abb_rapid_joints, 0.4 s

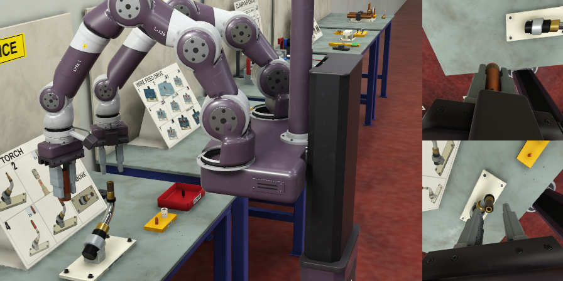R joints -29 37 23 82 0 39 -101, 453 26 1037, -1 -1 -100, -76 -65 1, 35. L joints 16 21 24 100 0 35 -33, 425 292 1082, 0 0 -100, -30 -95 0, 25. Torso joints 849. Base. Camera -404 1474 1668, 34 -88 -32, -93 -36 -1
T_ROB_R: MoveAbsJ [-28.8,36.8,22.8,81.5,-0.5,39.3,-101.3], vmax, fine, tool0;
T_ROB_R: g_MoveTo 35.3;
T_ROB_L: MoveAbsJ [15.8,20.6,24.3,100.3,0.0,34.6,-33.3], vmax, fine, tool0;
T_ROB_L: g_MoveTo 24.8;
Set_torso [849.3];
Set_base [0.0,0.0,0.0];

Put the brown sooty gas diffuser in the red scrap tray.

T_ROB_R: MoveAbsJ [-29.7,39.6,22.5,79.1,-0.1,39.0,-100.7], vmax, fine, tool0;
T_ROB_L: MoveAbsJ [15.8,20.6,24.2,100.3,0.1,34.7,-33.4], vmax, fine, tool0;
T_ROB_L: g_MoveTo 0.0;
